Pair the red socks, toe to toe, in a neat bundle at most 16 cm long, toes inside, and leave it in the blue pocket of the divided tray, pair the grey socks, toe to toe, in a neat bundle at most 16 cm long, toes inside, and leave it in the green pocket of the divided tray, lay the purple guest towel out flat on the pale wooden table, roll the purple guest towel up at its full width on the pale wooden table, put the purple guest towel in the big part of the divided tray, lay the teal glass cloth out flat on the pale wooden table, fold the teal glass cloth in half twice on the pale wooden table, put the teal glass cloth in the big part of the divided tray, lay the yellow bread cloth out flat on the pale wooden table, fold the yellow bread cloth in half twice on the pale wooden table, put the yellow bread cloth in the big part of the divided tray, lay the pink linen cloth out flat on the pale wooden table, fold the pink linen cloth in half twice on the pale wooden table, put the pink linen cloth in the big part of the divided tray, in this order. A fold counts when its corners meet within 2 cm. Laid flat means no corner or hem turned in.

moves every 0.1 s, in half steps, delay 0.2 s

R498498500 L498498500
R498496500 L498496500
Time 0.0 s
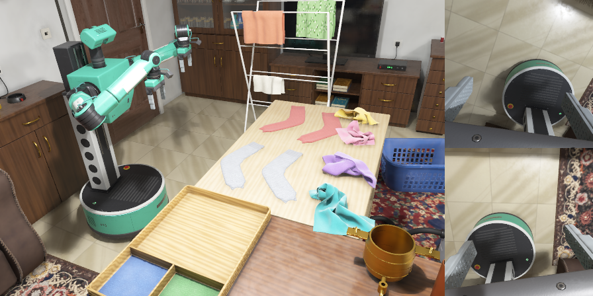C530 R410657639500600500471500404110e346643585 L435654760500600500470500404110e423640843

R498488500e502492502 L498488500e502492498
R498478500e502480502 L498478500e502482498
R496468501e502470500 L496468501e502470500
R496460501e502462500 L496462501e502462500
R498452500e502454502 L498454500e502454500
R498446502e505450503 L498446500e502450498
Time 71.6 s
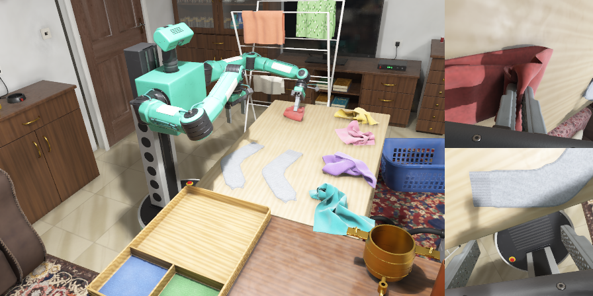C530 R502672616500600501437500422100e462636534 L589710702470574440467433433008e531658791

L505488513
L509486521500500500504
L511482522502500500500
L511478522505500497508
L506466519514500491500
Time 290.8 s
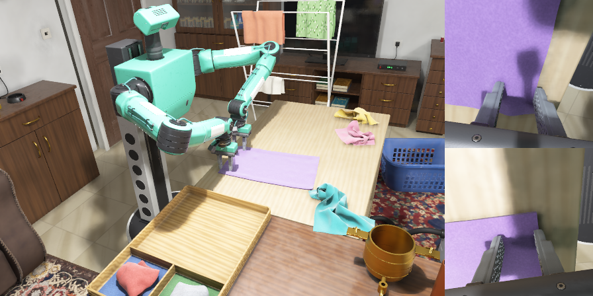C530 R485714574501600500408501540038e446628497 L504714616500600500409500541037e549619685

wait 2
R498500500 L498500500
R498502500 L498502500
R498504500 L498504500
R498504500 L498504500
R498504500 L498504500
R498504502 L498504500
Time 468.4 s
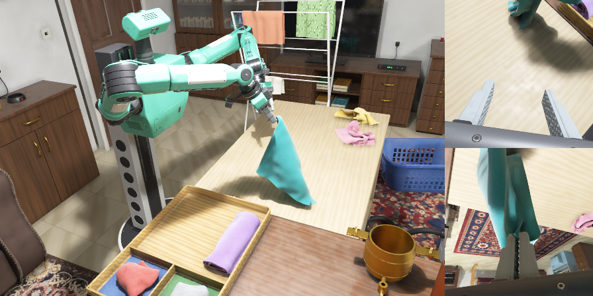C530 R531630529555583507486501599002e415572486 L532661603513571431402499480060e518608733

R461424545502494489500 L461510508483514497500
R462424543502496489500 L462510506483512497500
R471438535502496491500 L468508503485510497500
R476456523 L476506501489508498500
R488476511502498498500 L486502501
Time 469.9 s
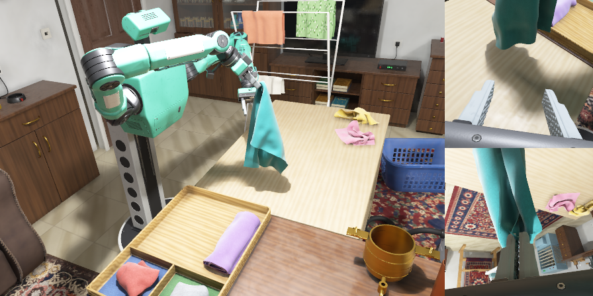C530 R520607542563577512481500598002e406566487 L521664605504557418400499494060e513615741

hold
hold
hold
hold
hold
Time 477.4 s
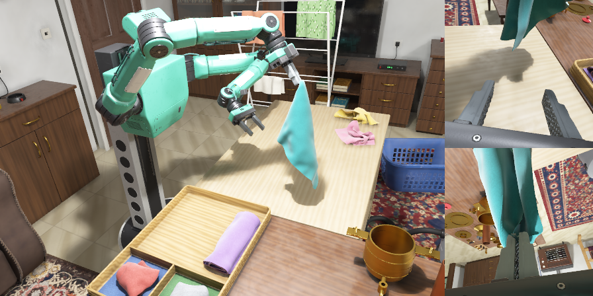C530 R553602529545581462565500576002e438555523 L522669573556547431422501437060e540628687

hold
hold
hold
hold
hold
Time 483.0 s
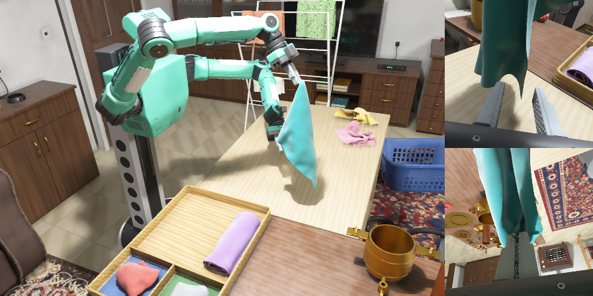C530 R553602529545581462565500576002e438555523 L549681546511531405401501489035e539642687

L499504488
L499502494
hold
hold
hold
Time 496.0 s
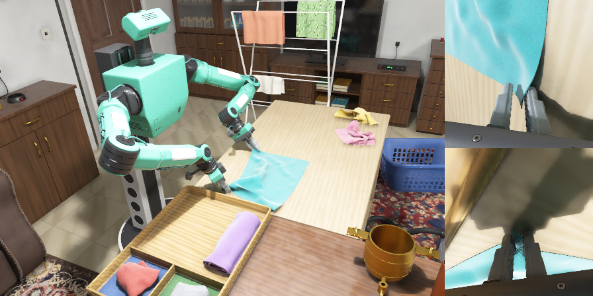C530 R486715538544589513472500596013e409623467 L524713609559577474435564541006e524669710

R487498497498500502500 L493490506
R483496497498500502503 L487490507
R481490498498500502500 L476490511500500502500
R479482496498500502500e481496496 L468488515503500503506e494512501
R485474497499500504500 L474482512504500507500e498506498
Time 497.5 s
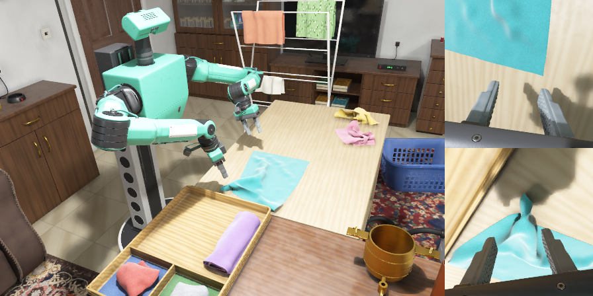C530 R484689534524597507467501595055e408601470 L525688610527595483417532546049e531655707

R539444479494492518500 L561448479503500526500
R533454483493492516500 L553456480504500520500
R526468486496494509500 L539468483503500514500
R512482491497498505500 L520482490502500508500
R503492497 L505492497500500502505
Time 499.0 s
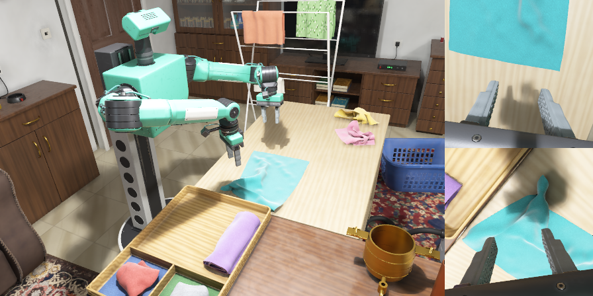C530 R495675528509600503459500591042e417595475 L539676602503599487412509547042e535651696

R509530494505482495500 L437536417491502508500
R509530494503482495492 L439536423491500508492
R509534496503482495500e505522497 L442538429492500510500
R509536496503482493491 L447538434492500510491e495530448
R509538496503482493500 L451542441491502508500
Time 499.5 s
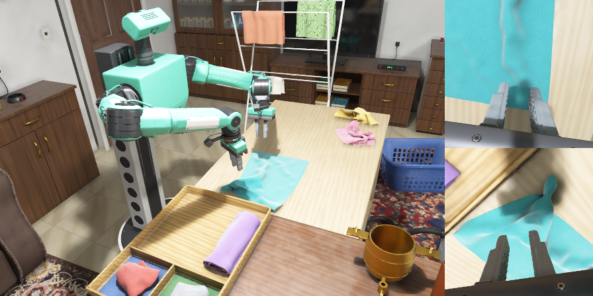C530 R498683526511599508445500584025e417601473 L524685582496598481412505548025e535660679

R509538496503480495493 L456544446491502508493
R508542498505480495500 L459546452491500508500
R506544499505482495500 L462544455492500510500
R504548499503484495500 L467542460493500508500
R506550499503486495500 L470542465495500503500
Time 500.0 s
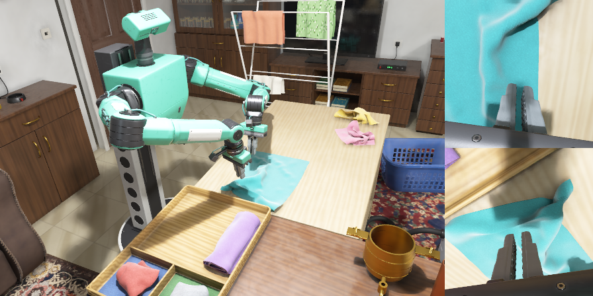C530 R500694525514598513432500573008e418609472 L513697567488596475412501548008e532669669

R508556498503488497500 L473542469494500501500
R508558498503488497492e517534503 L474544475495500503492
R504550501502490498500 L484540483
R501540506501492496500 L490534490
R499530506 L495526495
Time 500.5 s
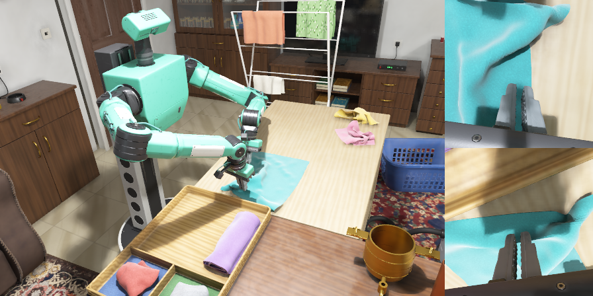C530 R502708524515597518423500564000e421617471 L506708559484594470412500548000e528676665

R497522505 L496520499498500500500
R498514502 L498512500
R498508502 L498508502
hold
hold
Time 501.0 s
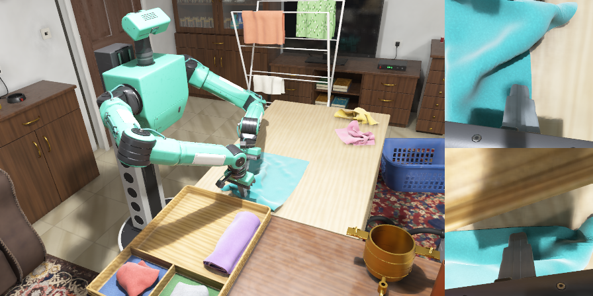C530 R502715524516597519422501562000e422621472 L505714558483594470412500548000e527678665

hold
hold
hold
L500496500
hold
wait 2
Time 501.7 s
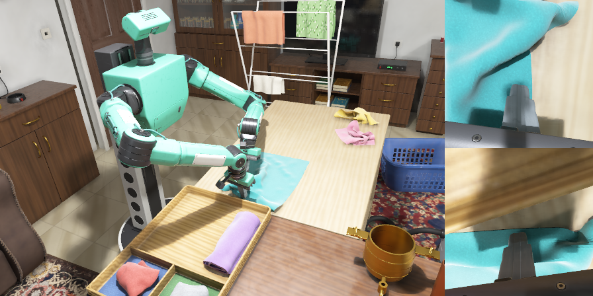C530 R502715524516597519422500562000e422621472 L505714557483594470412500548000e527678665

R498500502 L498502502
R498504502 L498508502
R498506502 L498510502
R500504502
R500502502 L498502500
hold
R498502500
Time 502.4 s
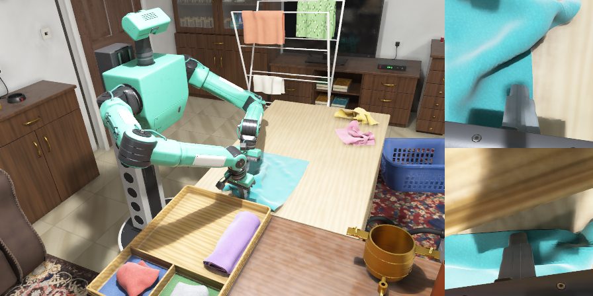C530 R502716524516597519422501562000e422621472 L505716557483594470412500548000e526679665

hold
R496500499 L496502501
R493500497 L493502504
R493502495 L489500506
R492502493 L485500507
R491502494 L485502507
R491502494 L487500505
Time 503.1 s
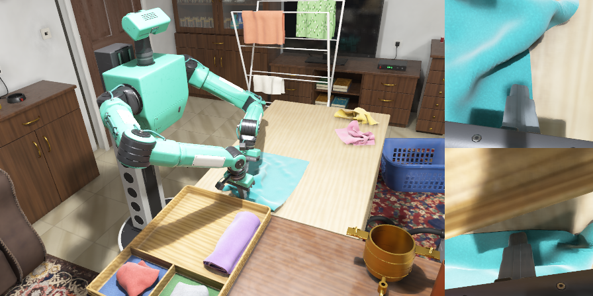C530 R502716524516597519422501562000e421621471 L504716558484594469412500548000e526679665

R491502494 L487500505
R492504491 L487502505
R490504492 L487500507
R490502492 L487500507
R491504494 L487500507
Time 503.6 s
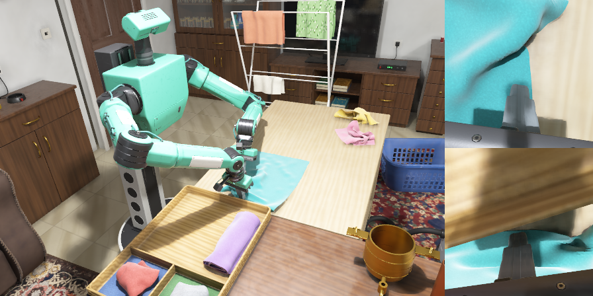C530 R500716522516597519422501562000e419621470 L501716559484594469412500548000e525680666

R492504493 L487500507
R490504492 L489502506
R490504492 L489500504
R490504492 L487500505
R491504494 L485500505
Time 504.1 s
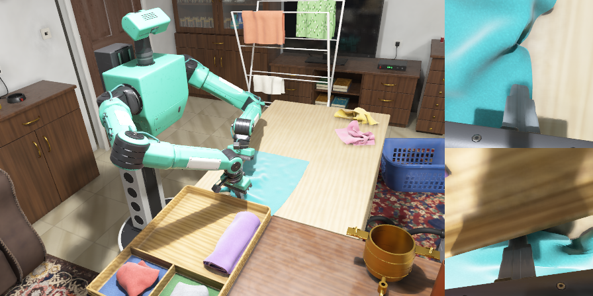C530 R498716520516597519422501562000e416622469 L498716560484594469412500548000e525681666

R491504494 L489500504
L495500503
hold
hold
hold
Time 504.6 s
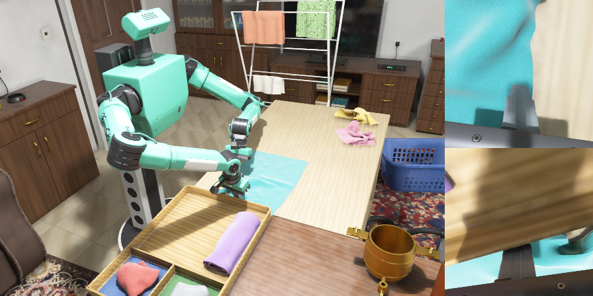C530 R497716519516597519422501562000e415622469 L496716561483594469412500548000e525681667

R498496500498502502514 L500492502500500500514
R498486498498502502509 L501482504500502500509
R500470500498504502500 L501468504
R498460502498508502510 L503460505
R493458504498516502500 L515452511503500497508
R485462505497522503509 L531450522507500496516
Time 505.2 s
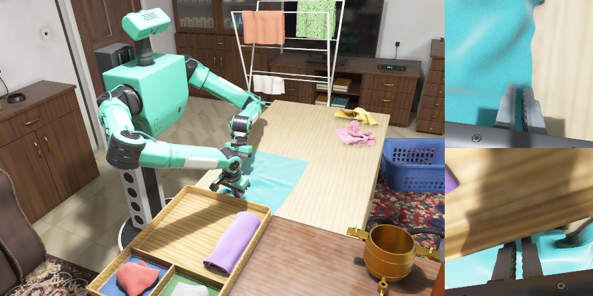C530 R497711518515597518424500565018e414619469 L496711562483594470413500549008e526679666

R481464508497524505500 L554446531507500496500
R478466513497526505510 L570446540507500496508
R475468516495526505500 L579446544507500496500
R471472516495524505505e497474503 L577450547507500496506
R472476514497522503500e495478503 L573456544507500496500
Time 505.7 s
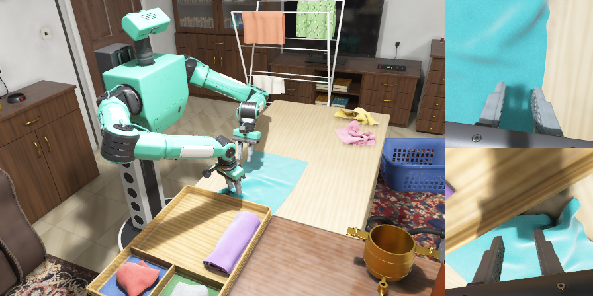C530 R492702520515598512440499580037e411613468 L511697570486596476413500549032e532669671

R474480512498522502504e494484501 L566462539505500497504
R477484509498520502500 L561468538505500497500
R481484506498518502503 L562472542505500497505
R478486505498516502500 L563476546503500497500
R476486503498516502503 L568476549503500497505
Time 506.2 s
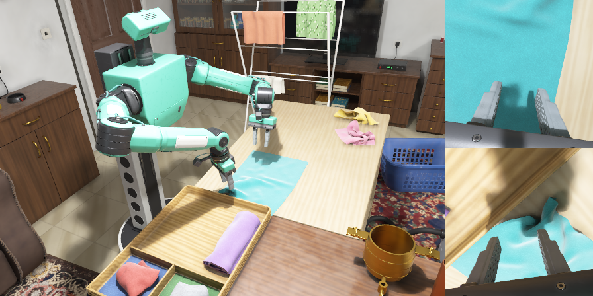C530 R486698523514599507456500590049e409608468 L528688580489598481413500549047e535661680

R477488505498518502500 L565480547503500497500
R478490505500518502500 L563480544505500497500
R482492504500514502500 L553484536
R486496503500510502500 L536488527
R492498502 L520494516
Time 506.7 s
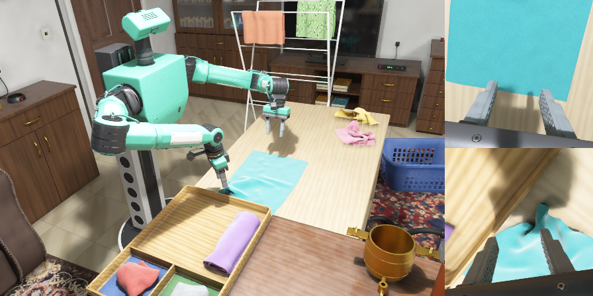C530 R481695524513599504470500595052e405607468 L545683591491598484413500549052e536655688

R496498501500502500505 L506496507502500498505
hold
L496498501500500500497
R498500502500498500497
hold
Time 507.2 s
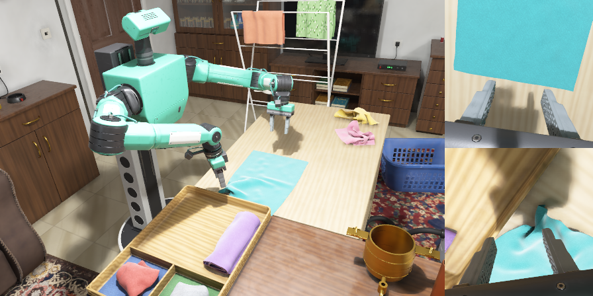C530 R480695524513599504472500596057e405607467 L548682593491598485413500549057e536654689

L498500500
hold
hold
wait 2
R504498499498494500495 L500506502502500498505
R508498500498488502485 L503518503503500497515
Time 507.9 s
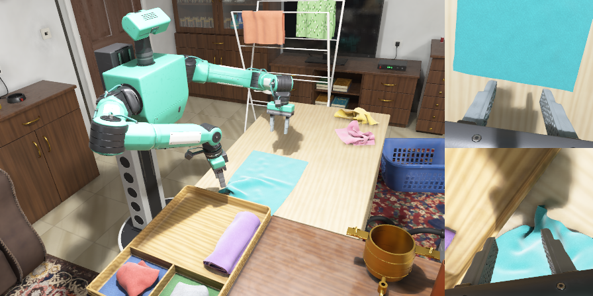C530 R480695524513599504471499596054e405607468 L548683593491598484413500549054e536654689

R515504501497478503500 L505532505503500497500
R516510501497472505490 L506540507505498497510
R516514501497468505500e533502509 L504542509505498497500
R516514499497468503491e531502510 L502542510505500497510
R515518501497468503500 L502542508505500497500
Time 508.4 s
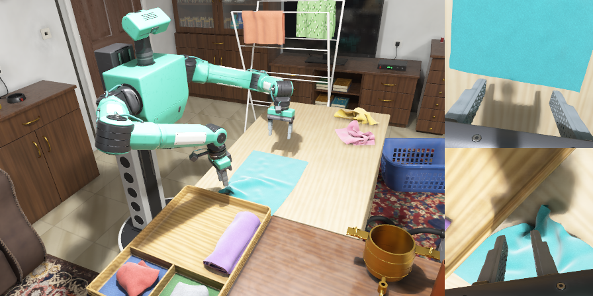C530 R484697524509600504453500588029e410607469 L549691594494599488412500548079e535657690

R513522503497470505490 L501544506507500496509
R511526504497470505500 L500542502507500494500
R509528506497468503500 L500542502507500494506
R508532509495468503500 L498548502507500496500
R508534510495472505490 L500548502507500496504
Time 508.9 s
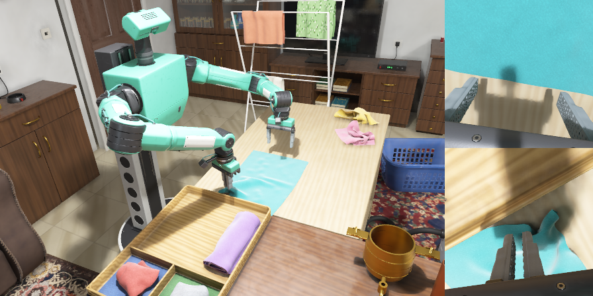C530 R487703524504600503430500571010e418610471 L550702595497600494413500548104e534660689

R506536509495476505500 L500544502505500495500
R504534507495480503500 L498536502505500495500
R501530506496488501500e525510511 L498528500
R498524502 L498522500
R498516500 L500512502
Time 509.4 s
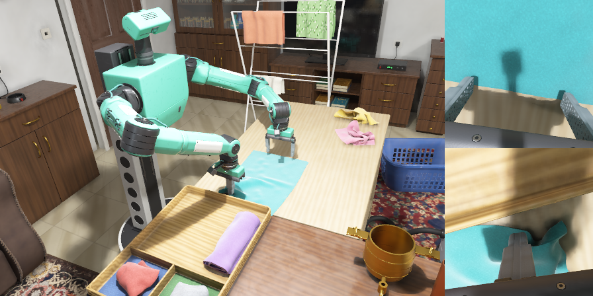C530 R489713526500600499417500556000e426614474 L550713596500600499413501548108e533664687

R498508500 L500504502
hold
R498500500
L498498500
hold
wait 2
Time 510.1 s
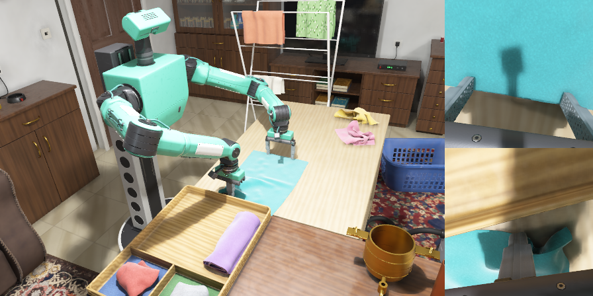C530 R489715526500600499417501556000e427615475 L550715596500600499413501548108e532665687

hold
hold
L498498500
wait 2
R498500500 L498502500
R498504500 L498506500
R498506500 L498506500
R498506500 L498504500
L498504500
R498502500
L498502500
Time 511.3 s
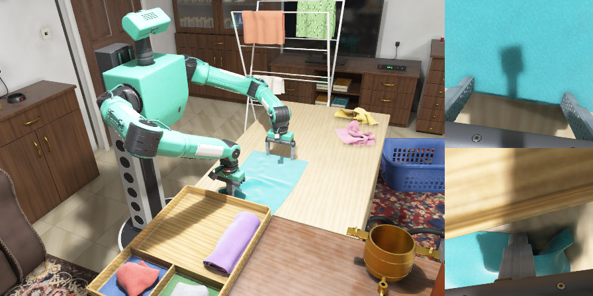C530 R489716526500600499417501556000e427615475 L550717596500600499413500549108e532665687

hold
L498502502
R498502502 L501502506
L502502510
L505502513
L505502513
L505502513
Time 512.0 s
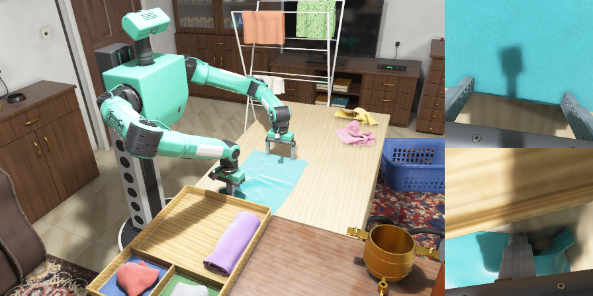C530 R489716526500600499417501556000e427616475 L550717596500600499413500548108e532665688

R496500501 L504502511
L504502511
R497502503 L505502513
L505502513
L505502513
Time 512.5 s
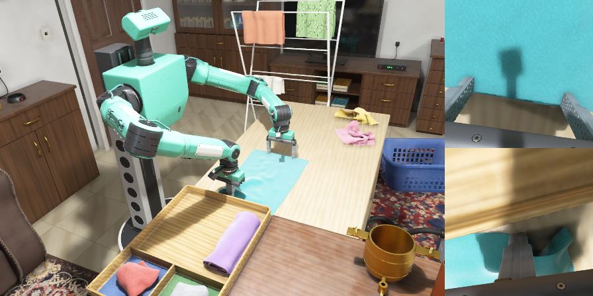C530 R489716526500600499417501556000e427616475 L552717599500600499412500548108e532665690

L504502511
L504502511
R497502503 L504502511
L504502511
L502502508
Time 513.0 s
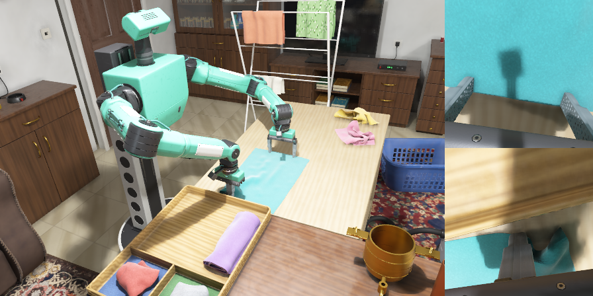C530 R489716526500600499417501556000e427616475 L553717602500600499412500548108e532664692

R496502501
hold
hold
R496494499500498502514 L498496502500500500497
R495484497500496502507 L498488500
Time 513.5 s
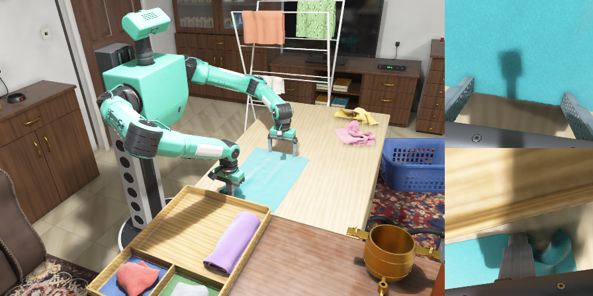C530 R489716526501600499417501556000e427616474 L554717602500600499412500548108e532664693

R497474495500492500500 L500476500
R495468495500490500503 L498470500500500500496
R493470495498482500500 L498474500
R491474496494474501507 L498480498500500500496
R491478498492470502500 L498486500
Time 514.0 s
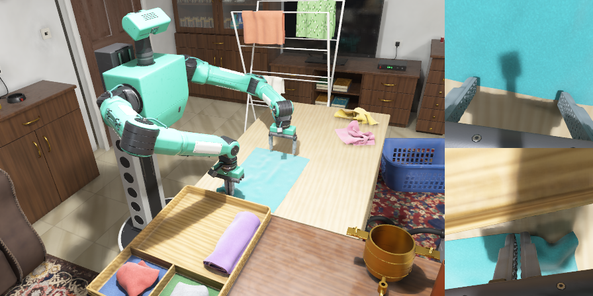C530 R488711525500600499413500549007e424613474 L554712602500600499412500548101e532662693

R490478500492468502504 L498488500498500500496
R486478501492468502500 L498488500
R484478501492466502504 L496488501498500500496
R482480500492466502500e499478504 L496490501
R482482500492468502504 L498490500498500500496
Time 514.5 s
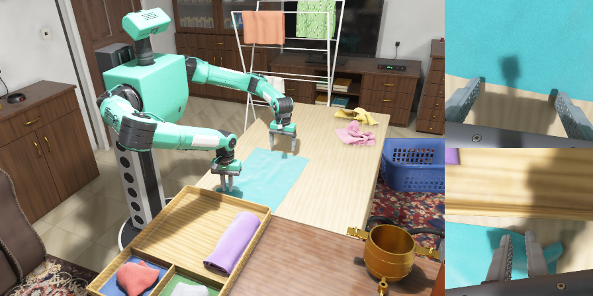C530 R485705524500600492402502522020e423608474 L554709602499600498412500548089e533661693

R482484504492468502500 L498490502
R482486504492468502505 L498490502498500502496
R483490506492466502500 L500490502
R483492506492466500503 L500490502500500500497
R485496505491468498500 L500492502
